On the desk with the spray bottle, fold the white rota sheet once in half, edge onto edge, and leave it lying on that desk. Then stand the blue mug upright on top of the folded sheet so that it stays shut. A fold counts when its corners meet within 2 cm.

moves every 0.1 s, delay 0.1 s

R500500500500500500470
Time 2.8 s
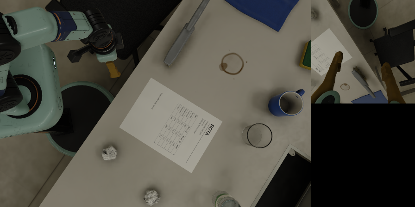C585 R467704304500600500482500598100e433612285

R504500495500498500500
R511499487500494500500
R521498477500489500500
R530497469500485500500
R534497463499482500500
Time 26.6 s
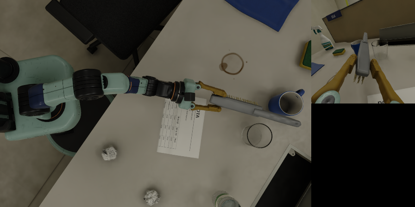C585 R551724272597517481475548416035e456679279

R500523501500499503500
R502514499496496503500
R503506497492493503500
R503501493490491502500
R503499491489491501500
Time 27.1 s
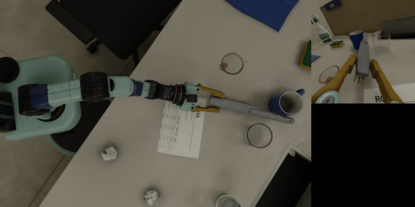C585 R552734272596523486477542412035e459684277

R504499491488491501500
R504499491487491501500
R504499492487492501500
R504499492487492500500
R505499492487492499500
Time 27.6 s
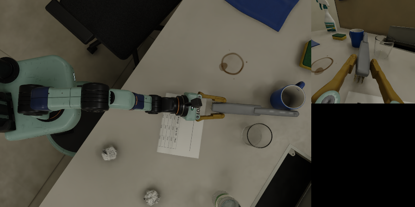C585 R554734267597525498492521402035e459684271

R505499492488491499500
R507499492490490499500
R509498491493488498500
R510498489497487498500
R511499489499486499500
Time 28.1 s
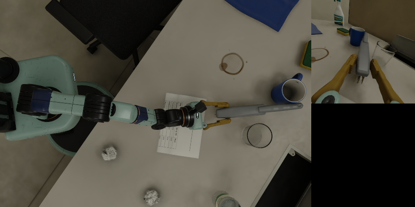C585 R558733263596524512512501401035e460689264

R510499495499486499500
R509499503499487499500
R504500515500489499500
R500500525500491499500
R498499527500492499500
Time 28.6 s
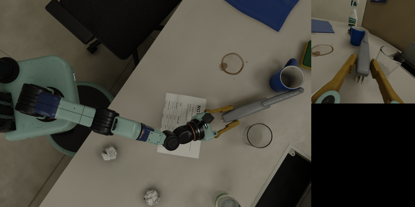C585 R562734263590525535536500407035e462704257

R497499521500493500500
R497499511501495500500
R498498504
hold
hold
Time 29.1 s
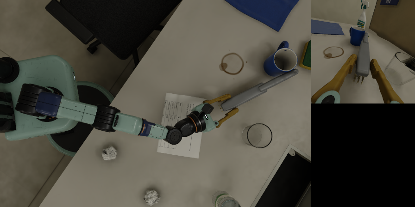C585 R561734272587525543545501410035e462705259

R499499506500499499500
R497500514500496498500
R494500523500493499500
R492499529500490500500
R491498532500489500500
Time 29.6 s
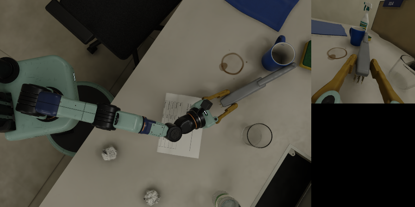C585 R560734277585524547548500412035e463704260

R491499530500489499500
R491499525501491499500
R493499517501494499500
R496498509500496499500
hold
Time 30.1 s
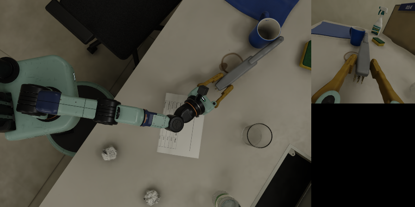C585 R556734291576525560562500421035e463704263

hold
R499499500
hold
hold
hold
